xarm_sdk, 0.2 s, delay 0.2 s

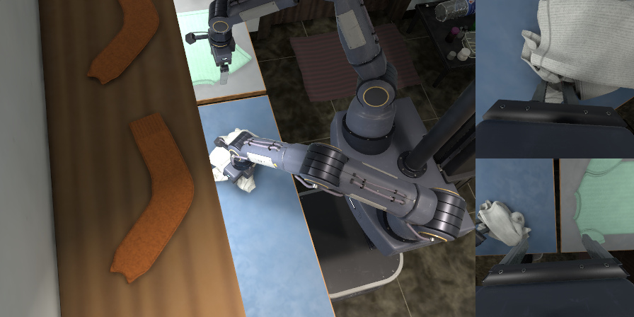R 458 -455 223, 0 0 -100, 0 -100 0, 110. L 461 -154 20, -1 -2 -100, -85 -52 2, 29. Base. Camera 724 431 1450, -17 -41 -90, -96 27 7
right.set_servo_cartesian([458.2, -454.7, 223.0, -179.9, 0.1, 0.0])
right.set_gripper_position(850)
left.set_servo_cartesian([461.2, -154.2, 19.7, 179.0, -0.5, -58.4])
left.set_gripper_position(225)
base.move(0.0, 0.0, 0.0)

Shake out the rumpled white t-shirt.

right.set_servo_cartesian([458.4, -454.7, 223.0, -180.0, 0.1, 0.0])
left.set_servo_cartesian([461.9, -151.9, 14.7, 180.2, -0.3, -58.4])
left.set_gripper_position(183)
base.move(0.0, 0.1, 0.0)
